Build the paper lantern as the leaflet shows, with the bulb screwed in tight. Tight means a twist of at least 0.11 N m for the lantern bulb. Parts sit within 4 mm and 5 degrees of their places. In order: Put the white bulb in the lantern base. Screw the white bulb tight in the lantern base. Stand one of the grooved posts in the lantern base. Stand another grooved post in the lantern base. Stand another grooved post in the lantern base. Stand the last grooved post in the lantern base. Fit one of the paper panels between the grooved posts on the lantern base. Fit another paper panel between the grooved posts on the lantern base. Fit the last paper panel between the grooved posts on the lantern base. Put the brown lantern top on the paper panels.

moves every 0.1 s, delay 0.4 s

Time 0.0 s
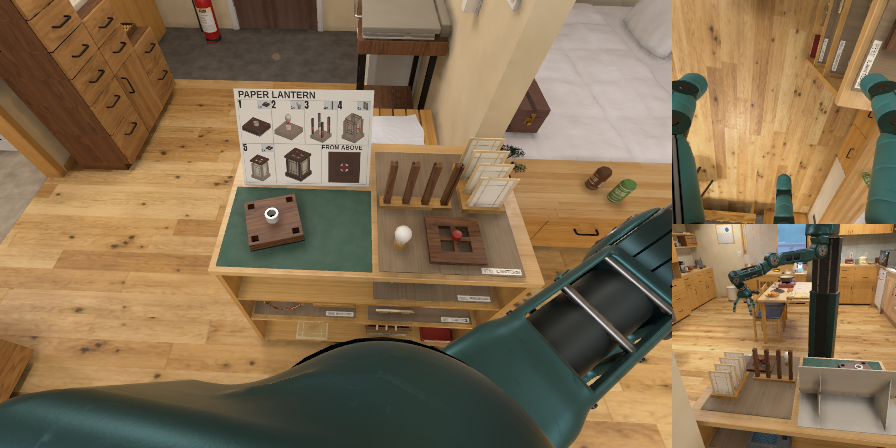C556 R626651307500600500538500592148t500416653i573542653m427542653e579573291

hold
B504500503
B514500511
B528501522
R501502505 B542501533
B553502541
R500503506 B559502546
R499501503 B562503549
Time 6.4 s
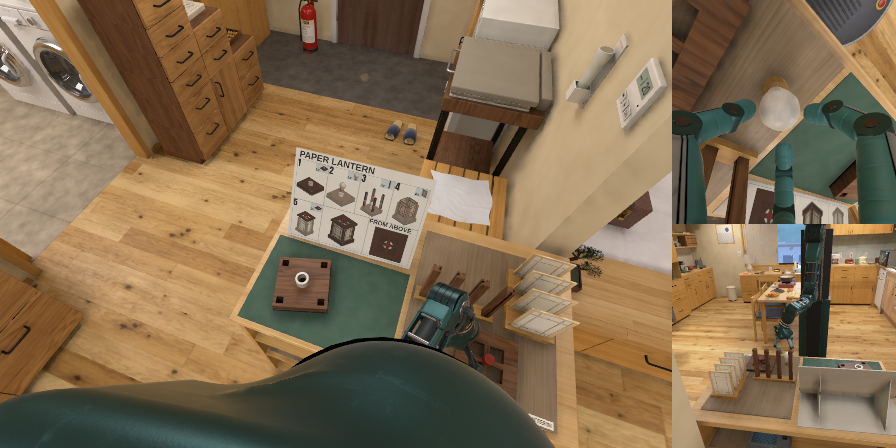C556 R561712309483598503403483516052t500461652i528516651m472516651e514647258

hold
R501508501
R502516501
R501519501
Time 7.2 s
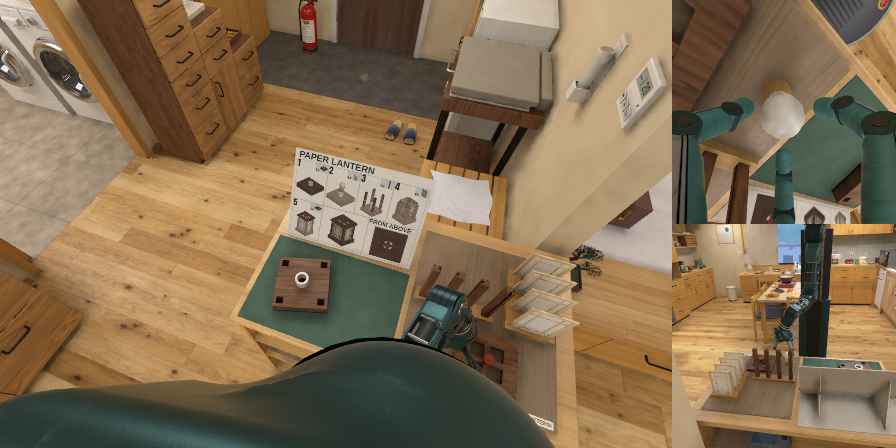C556 R561716309483598503403483517064t500460652i535520652m465520653e514647259

hold
R500499499t500505500i495497500m505497500
R499498498t500511500i490494500m510494500
Rt500512500i490494500m511494500
Rt500512500i490494500m511494500
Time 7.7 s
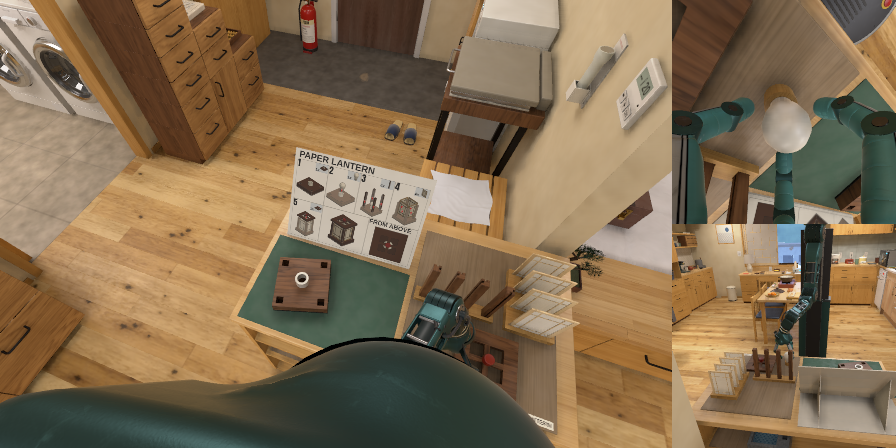C556 R562720310483598503403483517064t500460652i535520652m465520653e515647260

Rt500506500i495497500m505497499
Rt500502498i495497497m506497497
Rt500505497i491495496m510494495
Rt500508496i488493494m513493494
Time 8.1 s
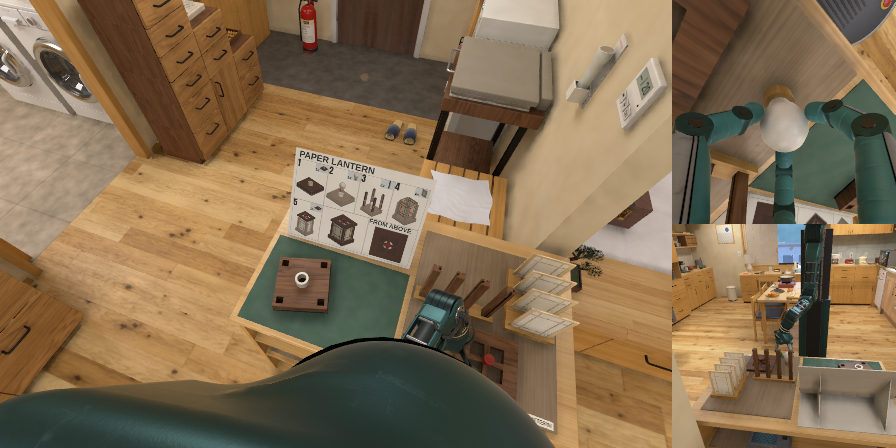C556 R561720309483598503403483517044t500470653i527515653m474515653e515647259

Ri489494495m512494495
R500498500i489494496
R500491500
R500484500
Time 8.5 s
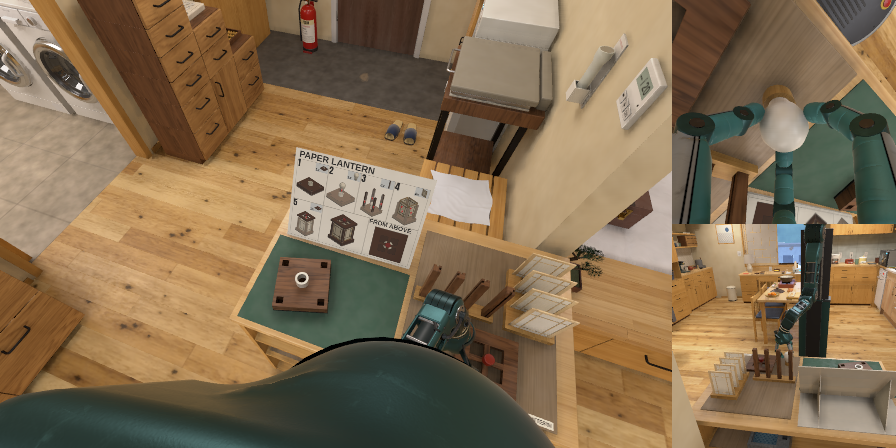C556 R561720309483598503403483517042t500470652i526515652m475515653e515647259

R500480500
R500481500
R499488500
R499495500
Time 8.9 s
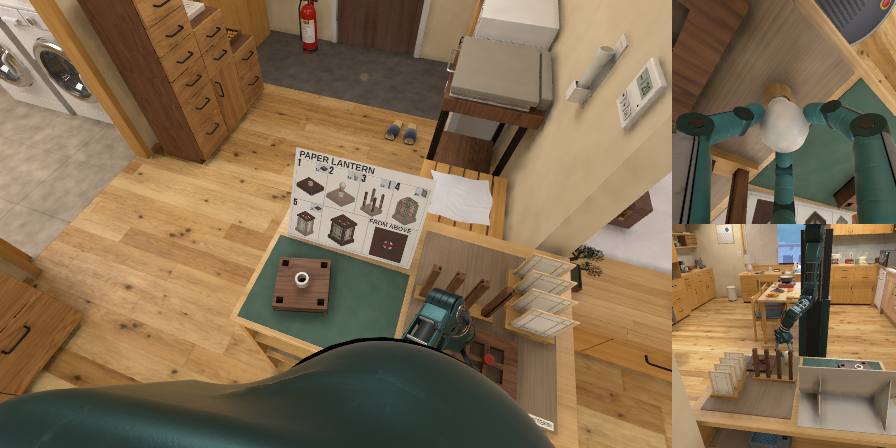C556 R561717309483599503403483517042t500471652i526515652m475515652e514647259

R500499500
hold
hold
hold
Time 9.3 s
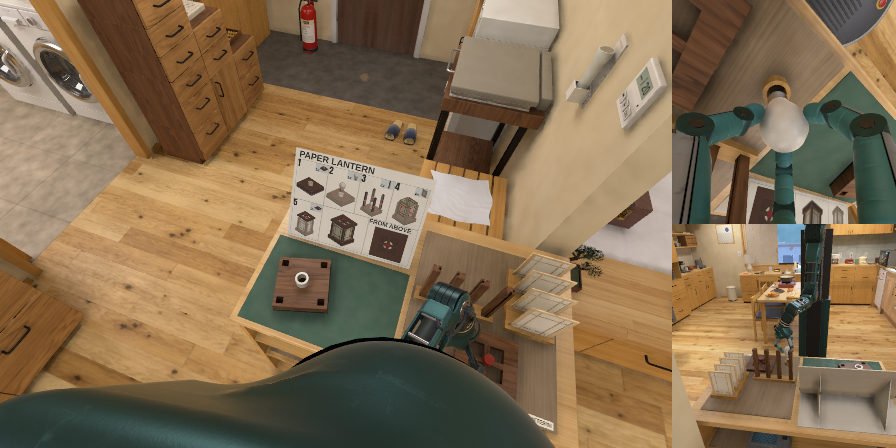C556 R561711309483599503403483517042t500471652i526515652m475515652e514647258

R493496505500495500500
R485491511500488499500
R471489519500480499500
R460489526500473500500
R452491531500469500500
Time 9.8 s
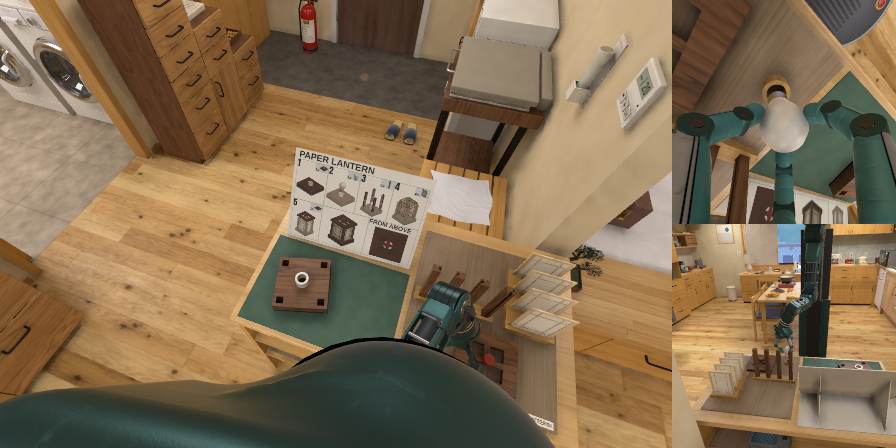C556 R561711309483598503403483517042t500471652i526515652m475515652e514647258

R450493532500467500500
R448494532500467501500
R448494531500468501500
R447494530500469501500
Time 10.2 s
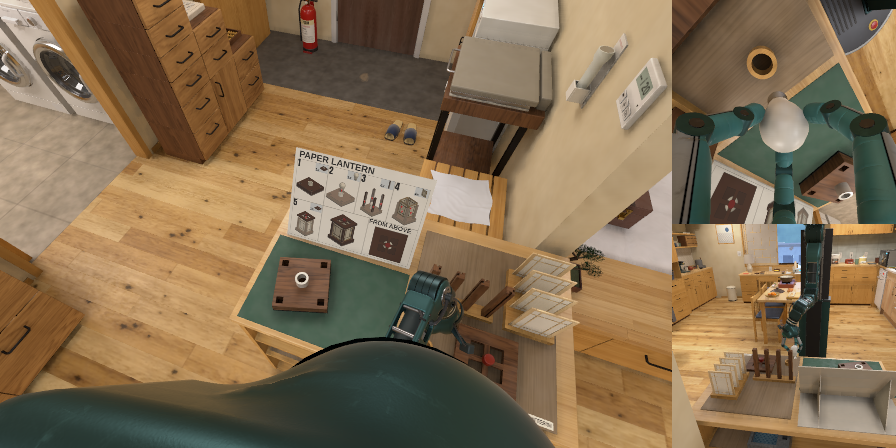C556 R550707316484599498402484490042t500471652i526515652m475515652e511648258

R446494530500468502500
R446494529500468502500
R446494528501469501500
R445495527501469501500
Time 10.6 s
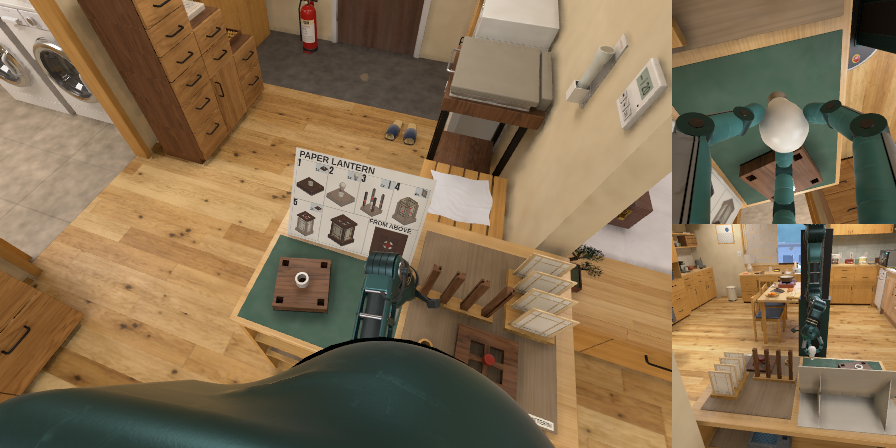C556 R529704329487599490417484446042t500471652i526515652m475515652e508647261

R445496525501468501500
R445496524500468500500
R447498523500468500500
R457501519500473501500
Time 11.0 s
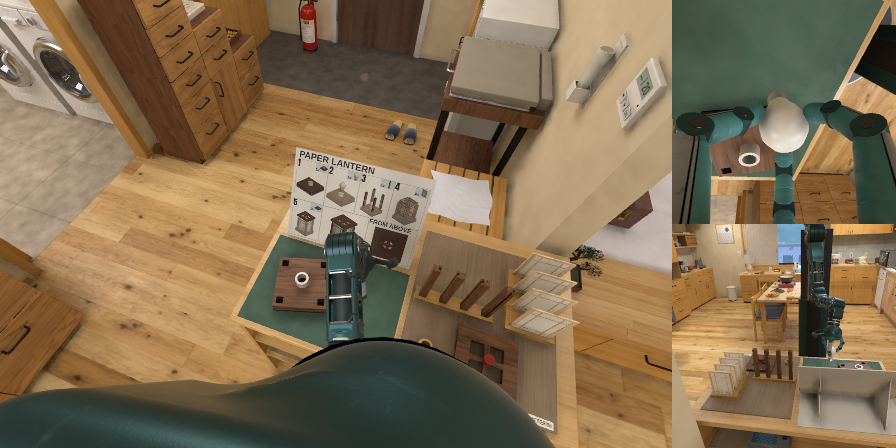C556 R506702341492599485451483415042t500471652i526515652m475515652e505646269

R469506513500479501500
R484511507500489501500
R494513503
R500509500
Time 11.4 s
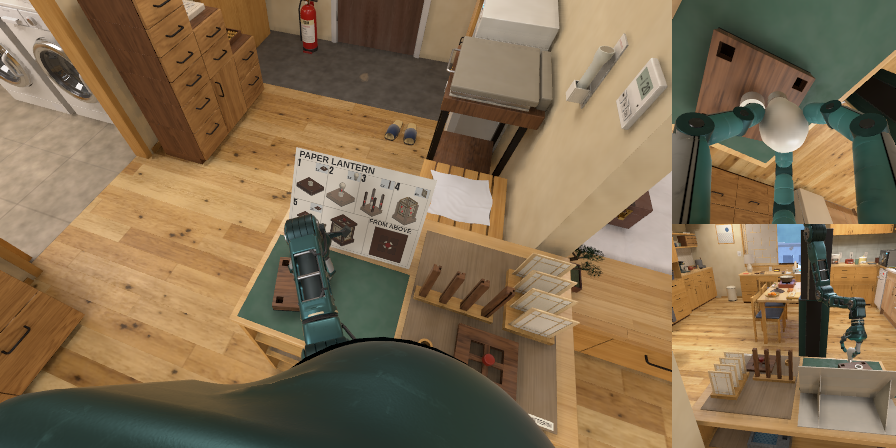C556 R483700351501598483495483402042t500471652i526515652m475515652e497642280

R501503500501500500500
hold
hold
hold
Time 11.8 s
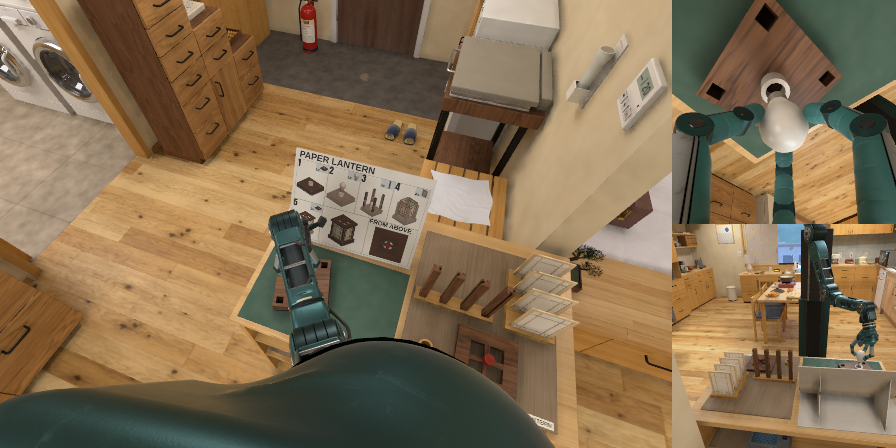C556 R474704355504598482514482403042t500471652i526515652m475514652e494639285

R501503500
R502505500
hold
R501501500
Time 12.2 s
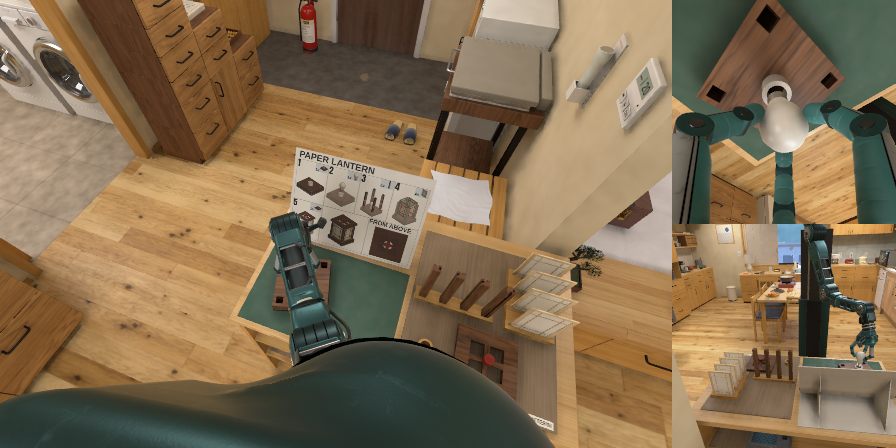C556 R474705355504599483514483403042t500471652i526515652m475514652e494639285

R500502500
R500504500i490493496m510493496
R500504500i490493496
R500504500i490493496
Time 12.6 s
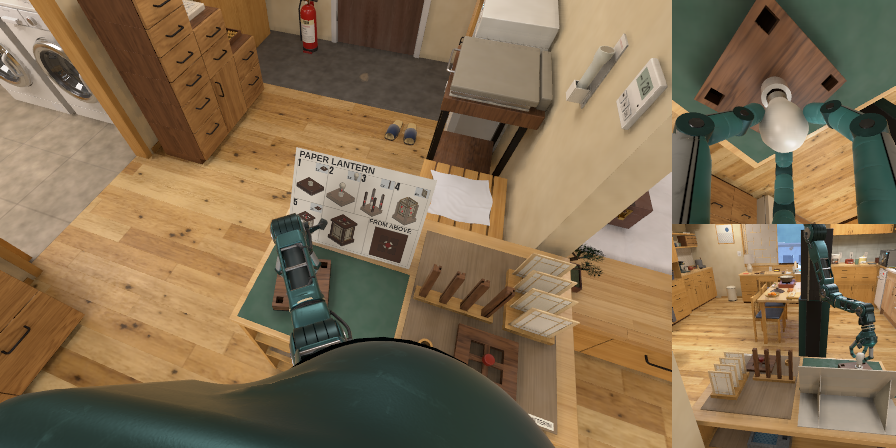C556 R475706355504598483514483402042t500471652i526515652m475514652e494639285

Ri490493496
Ri490493496
Ri490493496
Ri490493496
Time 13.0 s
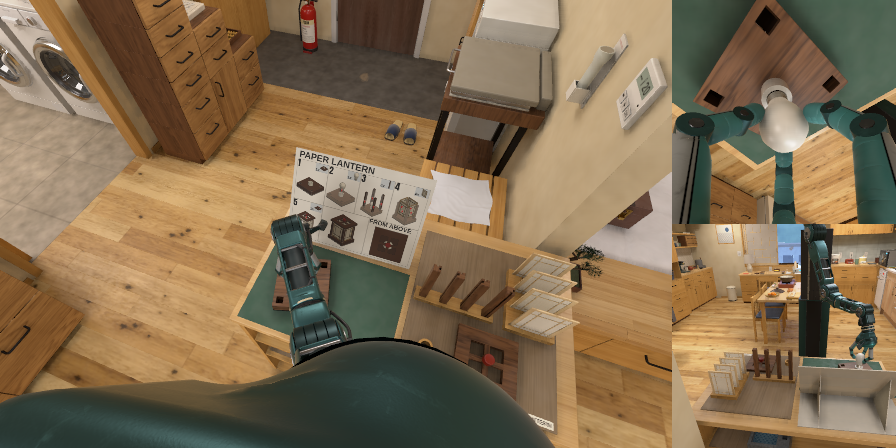C556 R475708355504599483514483402042t500471652i526515652m475515652e494639285

Ri490493496m510493496
Ri490492496m510493496
Ri490492496m510493496
R500502500500500501500i490492496m510493496
R501503500i490492496m510493496
R501504500i490492496m510493496
R500504500500502500500i490492496m510493496
R500502500500511500500i490492496m510493496
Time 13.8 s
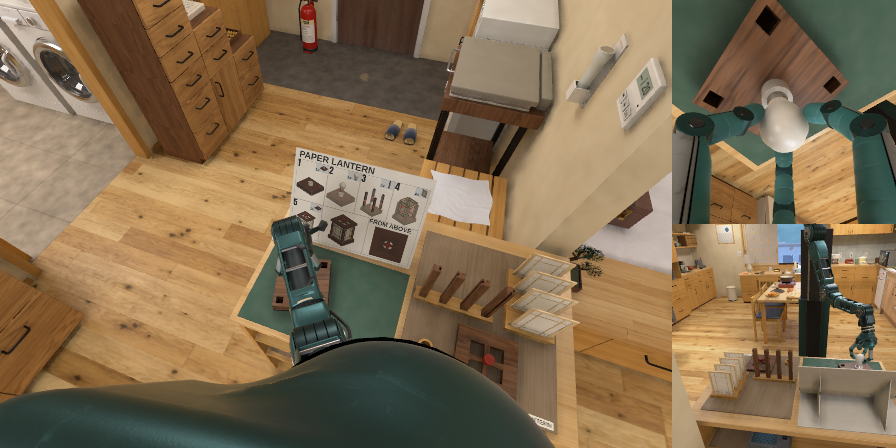C556 R475708355504599483514483402042t500471652i525515652m475515652e494639285

R500501500500522500500i491492496m510493496
R500502499500537500500i491492496m510493496
R501502499500550500500i491492496m510493496
R501501499500556500500i491492496m510493496
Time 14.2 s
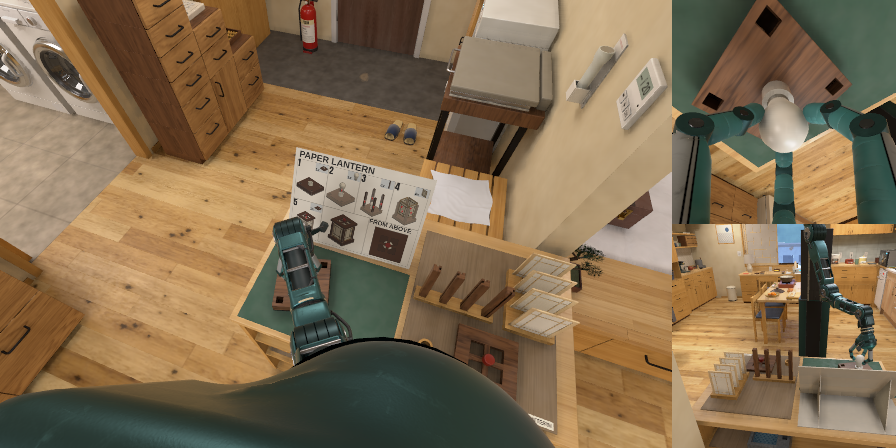C556 R475710355503599483513483402042t500471652i525515652m475515652e494639285

R500501499500558500500i491492496m510493496
R500502499500559500500i491492496m510493496
R500502499499558500500i491492496m510493496
R500501499499558499500i491492496m510493496
